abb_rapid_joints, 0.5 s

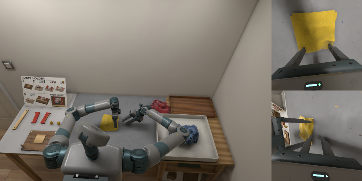R joints 60 49 -71 105 -79 57 -133, 569 -110 35, -1 71 -71, -7 -71 -70, 40. L joints 70 11 -75 93 -110 101 170, 577 -30 23, 0 0 -100, 100 4 0, 104. Torso joints 655. Base. Camera -354 -232 1349, 71 2 -70, 5 -100 2
T_ROB_R: MoveAbsJ [60.1,48.9,-71.0,105.3,-78.7,56.7,-132.6], vmax, fine, tool0;
T_ROB_R: g_MoveTo 40.0;
T_ROB_L: MoveAbsJ [69.6,11.0,-75.1,93.4,-109.8,101.0,170.0], vmax, fine, tool0;
T_ROB_L: g_MoveTo 104.1;
Set_torso [654.7];
Set_base [0.0,0.0,0.0];

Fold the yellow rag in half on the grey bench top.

T_ROB_L: MoveAbsJ [67.0,14.7,-72.0,96.8,-109.6,95.4,167.4], vmax, fine, tool0;
Set_base [-0.1,0.1,0.0];
